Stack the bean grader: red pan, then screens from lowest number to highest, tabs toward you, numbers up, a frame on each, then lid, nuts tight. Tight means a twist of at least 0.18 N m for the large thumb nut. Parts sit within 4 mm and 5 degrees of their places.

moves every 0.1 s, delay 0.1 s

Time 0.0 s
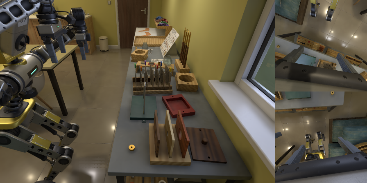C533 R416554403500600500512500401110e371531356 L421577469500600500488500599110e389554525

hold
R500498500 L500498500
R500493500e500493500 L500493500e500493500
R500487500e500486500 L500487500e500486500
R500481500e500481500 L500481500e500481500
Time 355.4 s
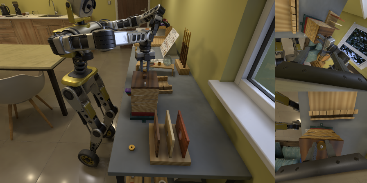C533 R509603471500600502598500518029e462540415 L523561505474567431512431428075e494550595

hold
hold
R498500498
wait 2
R498500498500500500514
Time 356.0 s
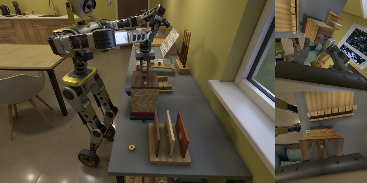C533 R509603471500600501599500513029e462540415 L523561504474567431512431428075e495550595

R498500498500500500512
hold
R501500500
L500500501
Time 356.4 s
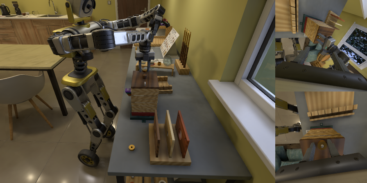C533 R508603470500600501599500513041e462540415 L522561504474568431512431428075e495550595

hold
hold
hold
R500483500
R499467496500499500512
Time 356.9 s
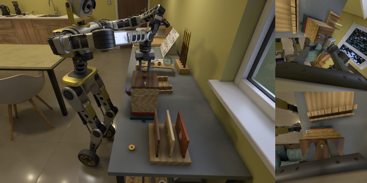C533 R509603470500600501599500513041e462540415 L522561504474568431512431428075e495550595

R496468479500494500500
R493479460500488500500
R491489450500485500500
R490496448500485500500
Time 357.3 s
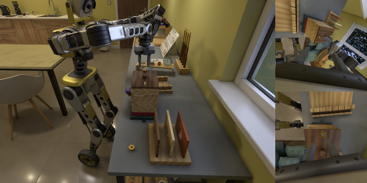C533 R507591461500600501598500522041e457535409 L522561505474567431512431428075e495550595

R490499448500485501500
R490500447500485501500
R490500447500485500500
R491501447500486500500e470502476
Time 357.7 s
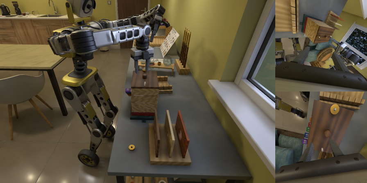C533 R502590439499600502590500543053e445537394 L522561505474567431512431428075e495550595

R491501446499486500500e473504480
R491501446499485500500e474506482
R490501446500485500500
R490500446500485500500
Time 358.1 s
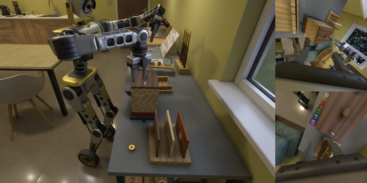C533 R498591415499600501579500562053e433539385 L522561505474567431512431428075e495550595

R490501446500485500500
R491502447500485500500
R491507448499485499500
R491513450499485499500
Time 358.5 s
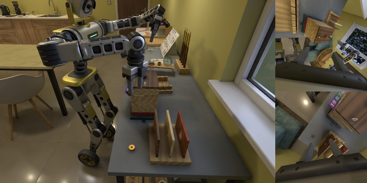C533 R493591392499600502563499578053e423542380 L522561504474567431512431428075e495550595

R492525457500485500500
R494537465500485500500
R495547477499485500500
R496552488499485500500e499513499
